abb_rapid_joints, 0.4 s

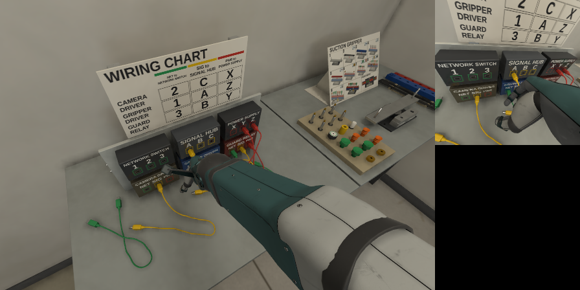R joints -82 12 115 17 49, 101 541 174, -43 21 -88, 71 68 -18, 16, tips 15 25 125, 15 69 125, 7 43 74. Torso joints 598. Base. Head 53 49. Camera -13 235 698, 40 52 -75, 79 -61 0
MoveAbsJ [-81.9,12.2,114.9,17.2,49.1], vmax, fine, tool0;
g_MoveTo 15.9;
Set_thumb [14.6,25.1,124.6];
Set_index [15.1,68.6,125.3];
Set_middle [6.7,43.4,73.7];
Set_torso [598.3];
Set_base [0.0,0.0,0.0];
Set_head [52.6,48.7];

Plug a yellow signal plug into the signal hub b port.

MoveAbsJ [-82.5,19.5,115.6,6.8,33.8], vmax, fine, tool0;
g_MoveTo 16.2;
Set_thumb [14.8,25.2,124.6];
Set_index [15.0,68.3,125.3];
Set_middle [6.6,43.7,73.7];
Set_base [0.1,0.0,0.0];
